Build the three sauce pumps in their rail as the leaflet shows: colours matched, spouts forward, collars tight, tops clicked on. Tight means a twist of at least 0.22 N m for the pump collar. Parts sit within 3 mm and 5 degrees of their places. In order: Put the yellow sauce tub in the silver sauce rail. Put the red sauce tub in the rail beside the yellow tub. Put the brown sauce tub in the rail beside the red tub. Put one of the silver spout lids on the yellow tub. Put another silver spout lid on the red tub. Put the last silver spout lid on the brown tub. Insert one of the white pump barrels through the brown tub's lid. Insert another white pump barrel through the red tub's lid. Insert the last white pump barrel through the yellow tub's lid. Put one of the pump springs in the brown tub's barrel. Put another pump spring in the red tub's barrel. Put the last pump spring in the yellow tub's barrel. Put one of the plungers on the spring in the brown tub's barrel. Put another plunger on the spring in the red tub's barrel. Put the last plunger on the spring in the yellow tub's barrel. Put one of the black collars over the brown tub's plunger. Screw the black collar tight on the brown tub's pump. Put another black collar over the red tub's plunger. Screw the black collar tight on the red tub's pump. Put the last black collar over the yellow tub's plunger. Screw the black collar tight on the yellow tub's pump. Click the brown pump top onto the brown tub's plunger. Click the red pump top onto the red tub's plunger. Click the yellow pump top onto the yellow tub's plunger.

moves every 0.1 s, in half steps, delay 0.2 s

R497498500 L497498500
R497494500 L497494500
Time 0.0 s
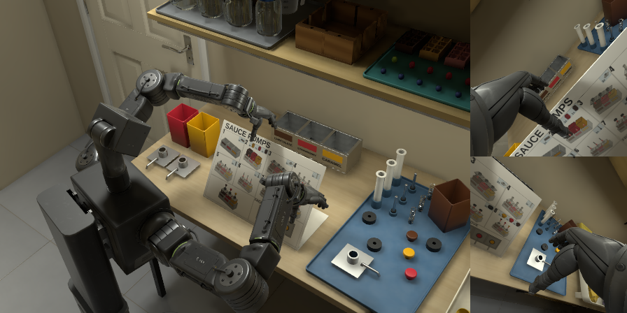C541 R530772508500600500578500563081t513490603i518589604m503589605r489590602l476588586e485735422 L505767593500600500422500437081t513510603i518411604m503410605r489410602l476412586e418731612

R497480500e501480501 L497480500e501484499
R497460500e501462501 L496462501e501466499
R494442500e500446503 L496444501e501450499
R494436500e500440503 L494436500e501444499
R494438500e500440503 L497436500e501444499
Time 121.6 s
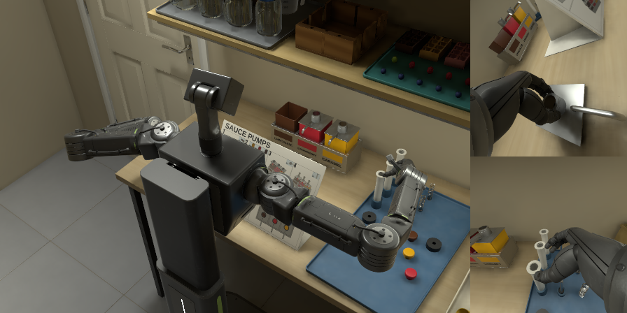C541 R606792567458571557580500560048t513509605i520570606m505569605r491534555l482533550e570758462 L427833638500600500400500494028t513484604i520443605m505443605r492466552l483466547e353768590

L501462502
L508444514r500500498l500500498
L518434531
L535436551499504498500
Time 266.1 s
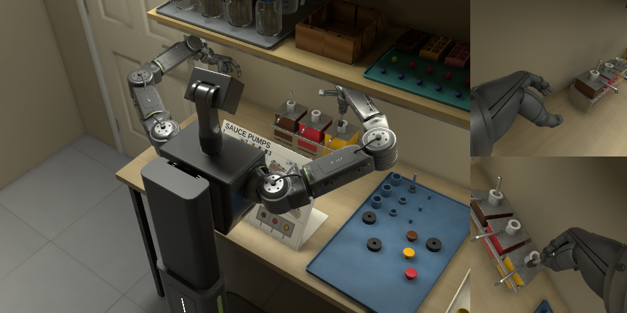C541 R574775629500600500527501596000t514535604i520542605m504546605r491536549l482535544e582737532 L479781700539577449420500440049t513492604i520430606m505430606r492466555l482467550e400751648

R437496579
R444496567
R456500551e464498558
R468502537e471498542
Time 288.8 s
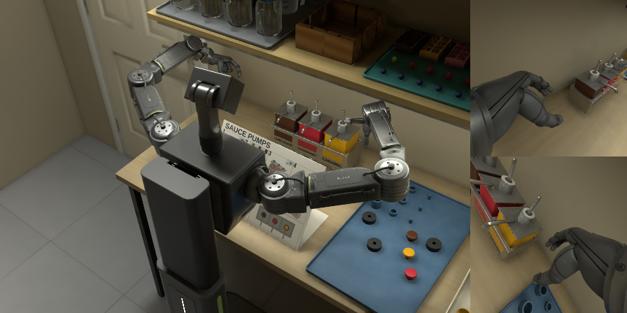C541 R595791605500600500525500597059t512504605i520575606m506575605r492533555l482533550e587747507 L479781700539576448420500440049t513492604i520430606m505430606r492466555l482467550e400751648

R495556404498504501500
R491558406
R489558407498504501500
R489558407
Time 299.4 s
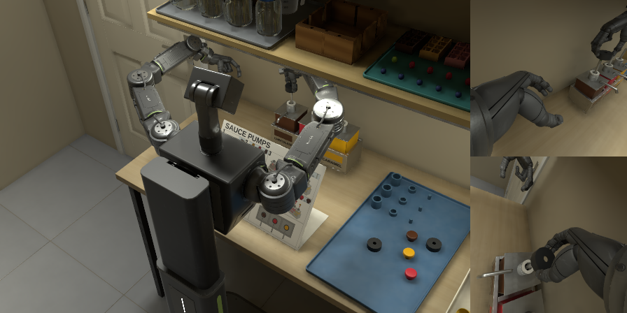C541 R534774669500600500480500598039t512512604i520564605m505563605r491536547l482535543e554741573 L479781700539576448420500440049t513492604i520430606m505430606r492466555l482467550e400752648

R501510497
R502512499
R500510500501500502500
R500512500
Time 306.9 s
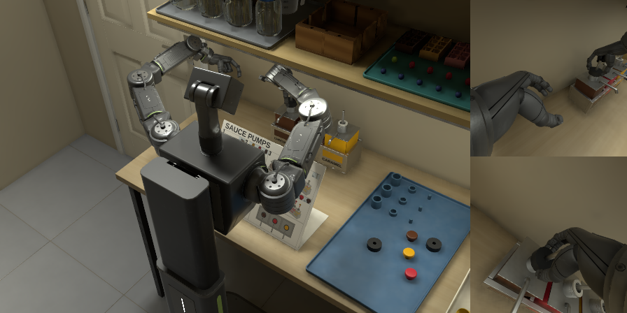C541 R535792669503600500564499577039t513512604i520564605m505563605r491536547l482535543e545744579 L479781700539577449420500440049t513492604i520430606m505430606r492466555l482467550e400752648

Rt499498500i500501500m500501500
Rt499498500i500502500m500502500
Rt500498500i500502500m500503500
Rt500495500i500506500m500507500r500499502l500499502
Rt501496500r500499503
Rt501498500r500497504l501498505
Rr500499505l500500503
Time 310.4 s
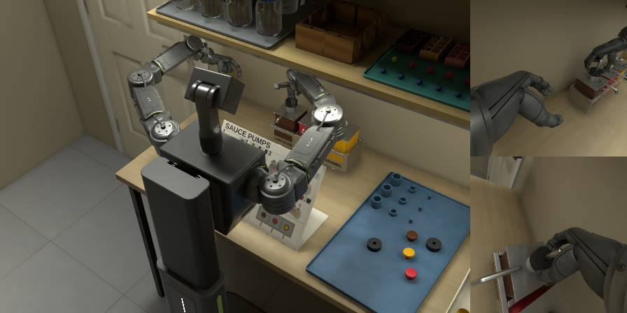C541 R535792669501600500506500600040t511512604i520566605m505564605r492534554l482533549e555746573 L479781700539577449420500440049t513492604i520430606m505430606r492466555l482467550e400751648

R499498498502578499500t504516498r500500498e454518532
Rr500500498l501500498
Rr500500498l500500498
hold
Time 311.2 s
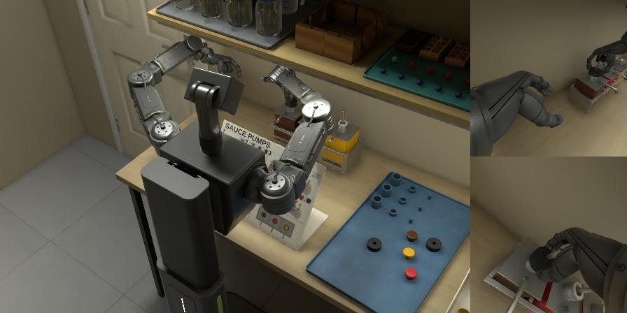C541 R535792669501600501560499580039t511513604i520565605m505563605r492534550l482533545e547745578 L479781700539577449420500440049t513492604i520430606m505430606r492466555l482467550e400752648

Rt501500500i500500501m500499500r500500501l500500501
Rt500499500i500501500m500501500
R498498497t500499500i500502500m500502500
Rt500499500i500502500m500503500
Rt501498500i500503500m500503500
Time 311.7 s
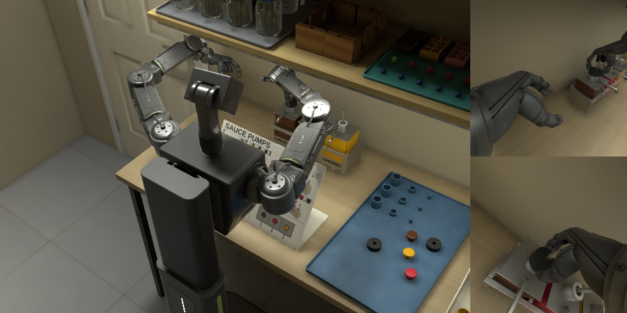C541 R535792670501600501561499580042t511510604i520566606m505563605r492533550l482533545e547745578 L479781700539576449420500440049t513492604i520430606m505430606r492466555l482467550e400752648

Rt502494500i500506500m500507500r500500502l500500501
Rt502496500r500500503
Rt501498500l500500501
Rr500501503l500500501
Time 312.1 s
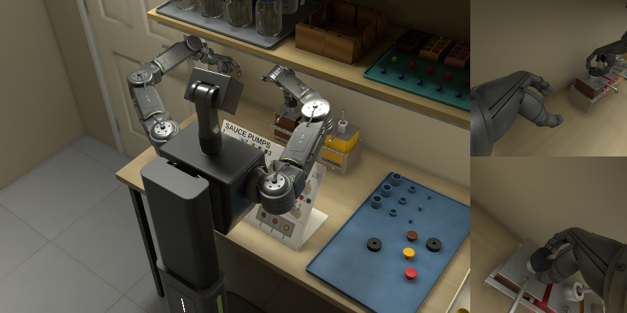C541 R535792670501600501561499580048t511508604i520569606m505568605r492533550l482533546e547745578 L479781700539576449420500440049t513492604i520430606m505430606r492466555l482467550e400752648

Rr500500502l500500501
R498496497498500501500r500500502l500500501
R496496498498480501500l500500501
R496498498498446501500l500500501
R498498497500414500500l500500503
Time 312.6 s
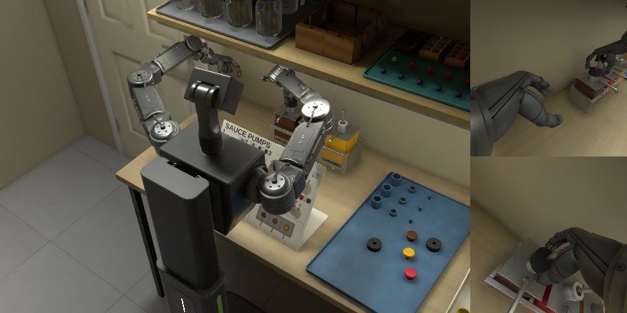C541 R535792670500600500561500579054t512506604i520573606m505572605r492534555l482533547e547745578 L479781700539576449420500440049t513492604i520430606m505430606r492466555l482467550e400752648

R501498495501396502500
R501498495503390501500
R502498496503388501500
R501498497503388501500
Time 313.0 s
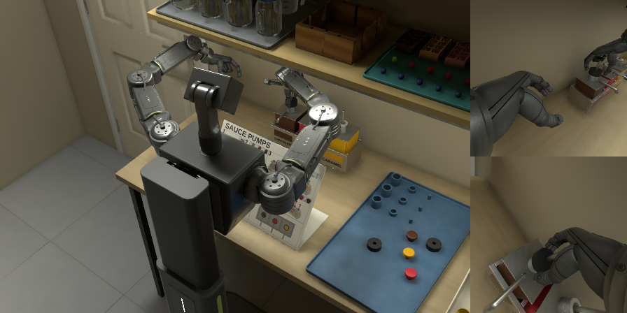C541 R534792670500600499525501597054t512506604i520573606m505572605r492534555l482533550e553748575 L479781700539576449420500440049t513492604i520430606m505430606r492466555l482467550e400752648

R501498497501388502500e455530531 Le506500503
R500500496502406503500e442510536
R498498497502440503500
hold
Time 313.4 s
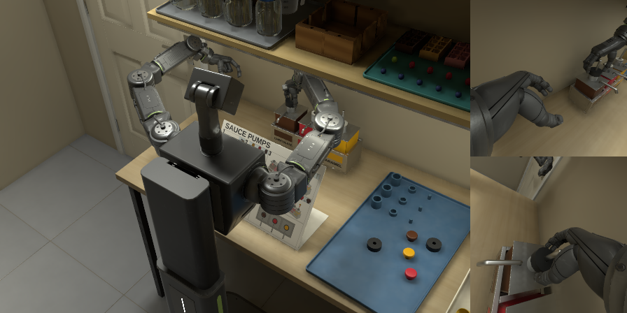C541 R535792670501600499462502592054t512506604i520573606m505572605r492534555l482533550e553754575 L479781700539577449420500440049t513492604i520430606m505430606r492466555l482467550e400752648

R499496494502492499500
R500498493
hold
hold
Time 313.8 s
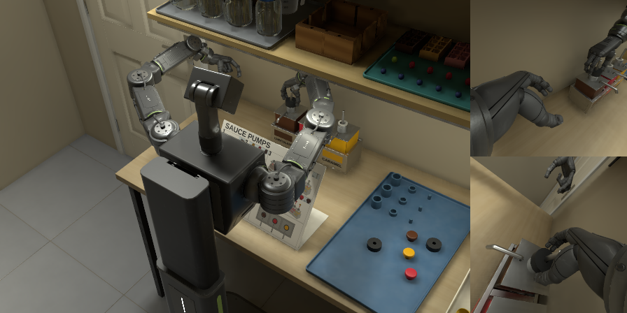C541 R534791670499600499439500579054t512506604i520573606m505572605r492534555l482533550e548754579 L479781700539576448420500440049t513492604i520430606m505430606r492466555l482467550e400751648

R500500496t501503500i500499500m500497500
R501500495t501505500i500497500m500495500
R501500495m500495500
R502500496500506500500t500505500i500496500m500495500
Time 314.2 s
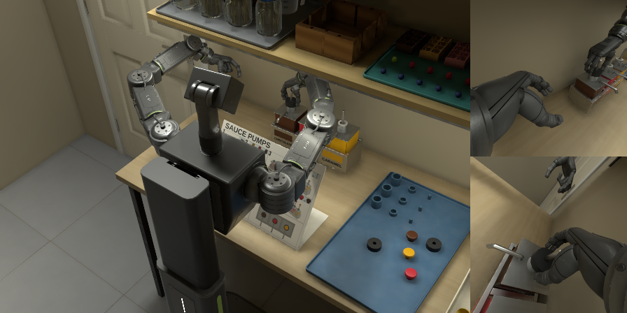C541 R535792670500600500439500579052t512507604i520572606m505571605r492534555l482533550e548754579 L479781700539576448420500440049t513492604i520430606m505430606r492466555l482467550e400751648

R502500496500536500500t500504500i500496500m500495500
R500500496500572500500t500504500i500496500m500495500e546476471
R499500494502598499500t500499500i500495500m500500499
R499500494503608501500t500501500i500499500m500499500
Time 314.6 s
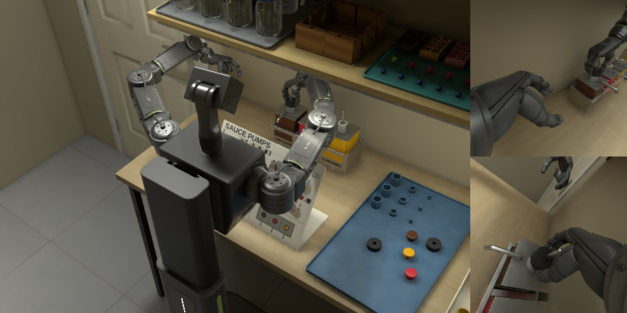C541 R535792670500600499448501585043t512511605i520568606m505565606r492534555l482533550e549754578 L479781700539576448420500440049t513492604i520430606m505430606r492466555l482467550e400751648

R497500495503610501500t501507499i500497499m500496499l501500499
R498498497503612501500t501514498i499495499m500493498r500500498l501500498
R498498497503612501500t502516498i499494499m499491498
R501496497503606501500i499494499r500500497l501500498e446502534
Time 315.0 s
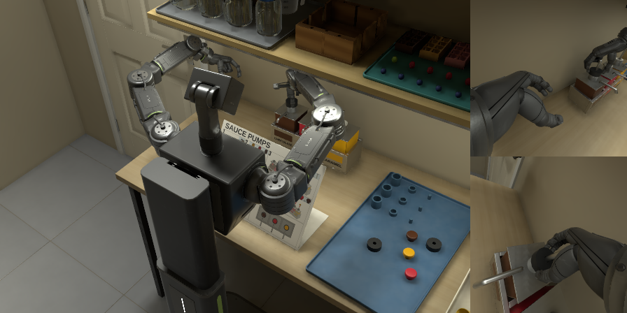C541 R535792670501600499507501600042t512511604i520566605m506565606r492534555l482533550e555746574 L479781700539576449420500440049t513492604i520430606m505430606r492466555l482467550e400752648

R501496497503576501500t503516498i499493499m499490498l501500498e457516530
R501496497500542500500r500500498e472518519
R500496496500516500500r500500498l500500498
hold
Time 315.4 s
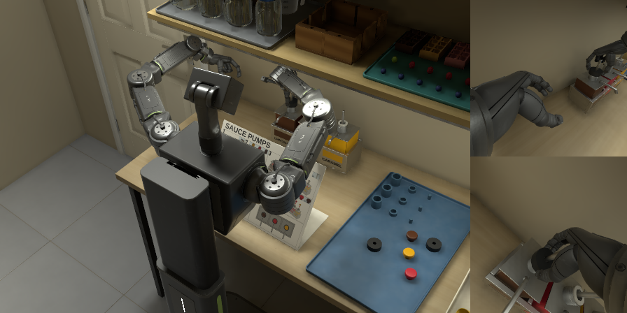C541 R535792670500600500557500582040t512512604i519565605m505564605r492534552l483533547e548744577 L479781700539576448420500440049t513492604i520430606m505430606r492466555l482467550e400752648

Rt501511499i500496500m500493499r500500498l500500498
Rr500500498l500500498
Rt500506500i500498500m500496499r500500499l500500499
R500498496t501500500i500499500m500499500r500500501l500500501
Rt500499500i500501500m500501500
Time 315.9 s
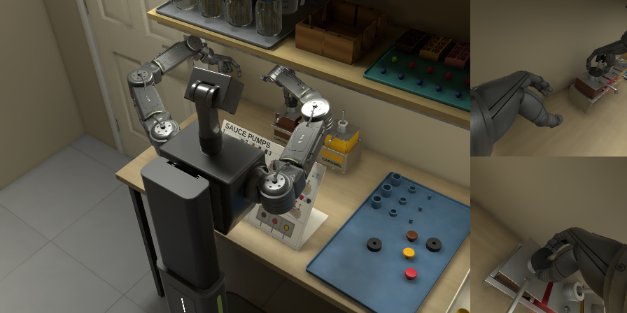C541 R535792670500600500560500580041t512512605i520566606m505565606r492533549l482533545e547744578 L479781700539576448420500440049t513492604i520430606m505430606r492466555l482467550e400751648

Rt500499500m500501500
Rt500498500i500502500m500502500
Rt500497500i500503500m500502500
Rt500496500i500506500m500507499r500500502l500500501
Ri500504500m500505499r500500503l500500502
Rl500500503
Rr499501503
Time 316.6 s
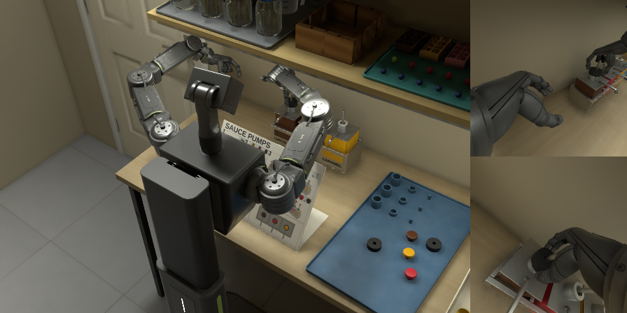C541 R535792670500600500560500580049t512508605i520570606m505569606r492533551l482533546e547744578 L479781700539576449420500440049t513492604i520430606m505430606r492466555l482467550e400751648

R500498496500482500500r500500502
R500498496500446500500l500500501
R502498496500414500500r500500501l500500501
R502500496500396500500
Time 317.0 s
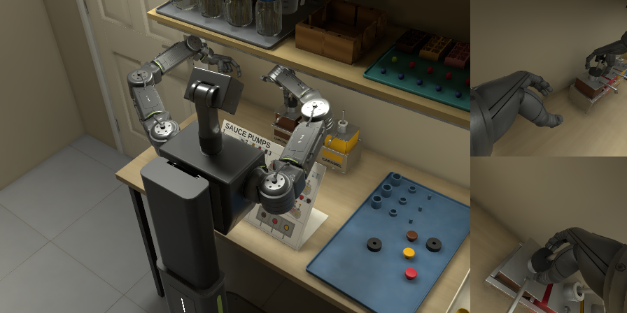C541 R535792670500600500559500581054t512506605i520572606m505572605r492534555l482533549e547744578 L479781700539576448420500440049t513492604i520430606m505430606r492466555l482467550e400751648

R502500496501390502500
R501498497501388502500
R501498497503388501500
R501498497503388501500
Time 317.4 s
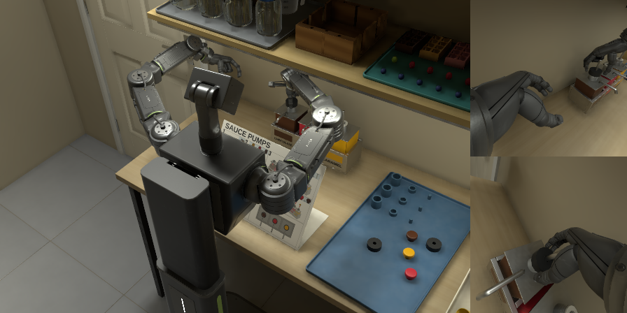C541 R535792670500600499509501600054t512506605i520572606m505572605r492534555l482533550e555749574 L479781700539577449420500440049t513492604i520430606m505430606r492466555l482467550e400751648

R501500497504406502500e441512537 Le506500503
R500500496502440503500
hold
R499496494502492499500
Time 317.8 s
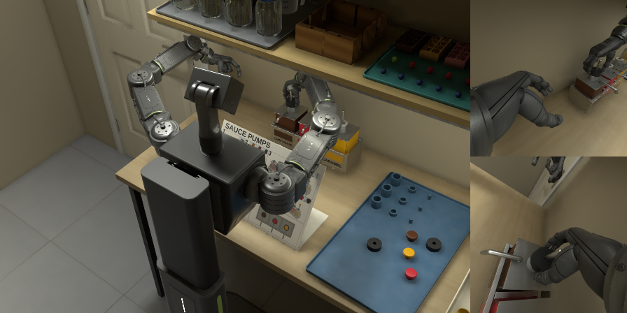C541 R535792670500600499449501586054t512506605i520572606m505572605r492534555l482533550e551755577 L479781700539577449420500440049t513492604i520430606m505430606r492466555l482467550e400751648

hold
hold
hold
Rt500501500i500498500m500497500
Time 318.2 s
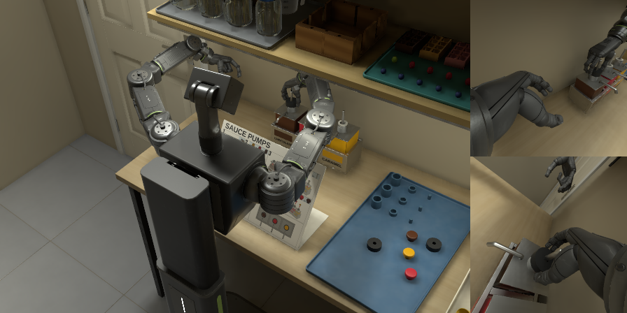C541 R535792670500600500439500579054t512506605i520572606m505572605r492534555l482533550e548754579 L479781700539577449420500440049t513492604i520430606m505430606r492466555l482467550e400751648

R502498496t500504500i500496500m500495500
hold
R502498496500506500500t500504500i500496500m501495500
R500498496500536500500t500504500i500495500m501495500
R500500496500572500500t500504500i500495500m500495500
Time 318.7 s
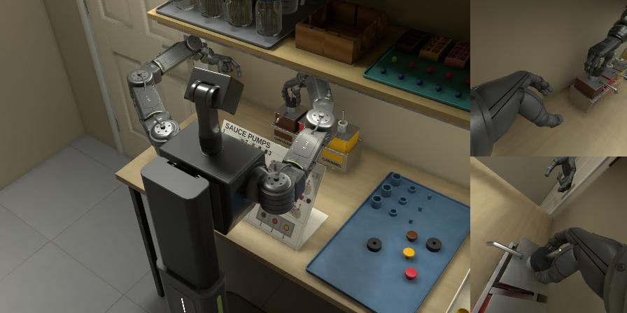C541 R535792670500600500439500579047t512509605i520569606m505568605r492534555l482533550e548754579 L479781700539576448420500440049t513492604i520430606m505430606r492466555l482467550e400751648

R499500494500598500500t500499500i500495500m500499500
R498500492503608501500t501503500i500499500m500499500
R497498495503610501500t502509499i499496499m500497499r500500498l500500499e497448495
R498498497503612501500t503516497i499494498m500493498l501500498e472450512
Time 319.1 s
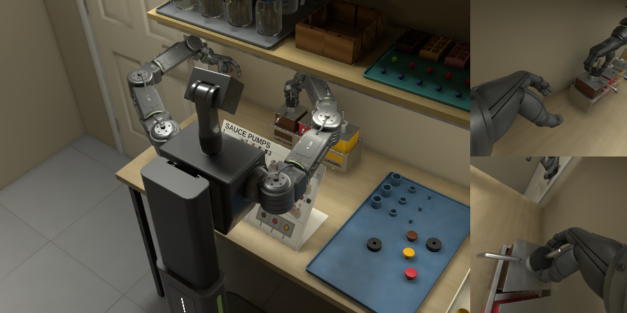C541 R535792670501600499467501595041t512511605i520565606m505564605r492534555l482533550e554752575 L479781700539576448420500440049t513492604i520430606m505430606r492466555l482467550e400751648

R499498498503612501500t503516498i499493499r500500497e452472526
R499496498503608501500t503516497i499492499m500492498l501500498e444504535
R499496498502578499500r500500498l500500498e454518529
Rr500500498l500500498
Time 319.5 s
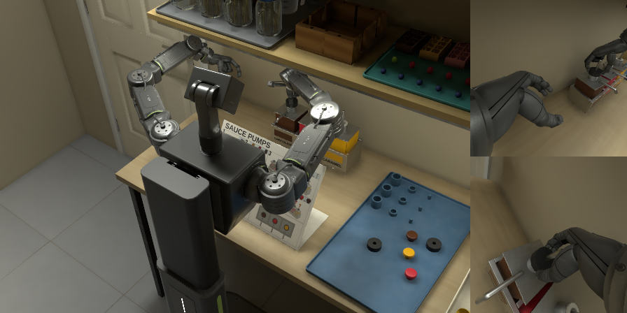C541 R535792670500600499531501595039t512512604i520564605m505564605r492534553l483533548e552744575 L479781700539576449420500440049t513492604i520430606m505430606r492466555l482467550e400751648

R500498496500516500500r500500498l500500498
hold
Rr500500498l500501498
hold
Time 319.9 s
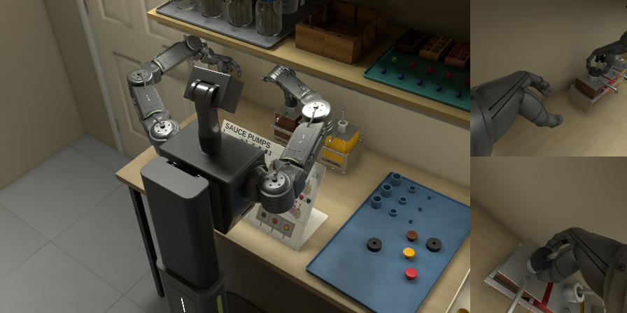C541 R535792670500600500560500580039t512512604i520564605m506563605r492533551l482533546e547746578 L479781700539576448420500440049t513492604i520430606m505430606r492466555l482467550e400751648

hold
Rr500501498l500501499
R498496497
hold
hold
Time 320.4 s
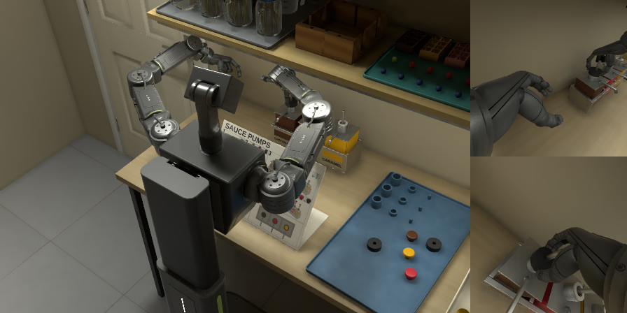C541 R535792670500600500561500579039t512512604i520564605m506563605r492534548l482534544e547746578 L479781700539576448420500440049t513492604i520430606m505430606r492466555l482467550e400751648

Rt502514498m500493499r500501500
Rt501507500i500497500m500497500
Rt500499500i500501500m500500499r500499500
Ri500501500m500501500r500499500
Rt500498500i500502500m500501500
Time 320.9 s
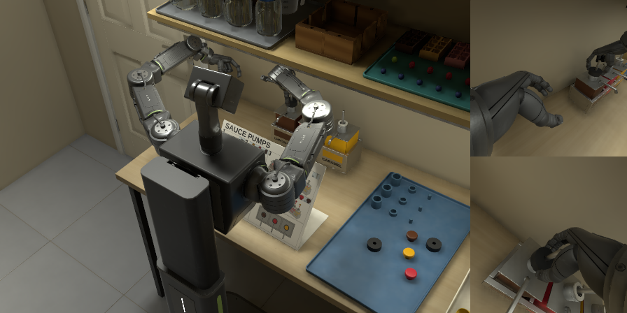C541 R535792670500600500561500579040t512512604i520564605m506564605r492535548l482535543e547746578 L479781700539576449420500440049t513492604i520430606m505430606r492466555l482467550e400751648

Rt500498500i500502500m500502500
Rt501496500i500504500m500504500
Rt501495500i500506500m500507500r500500503l500499501
Rt501497500r500499503l500499504
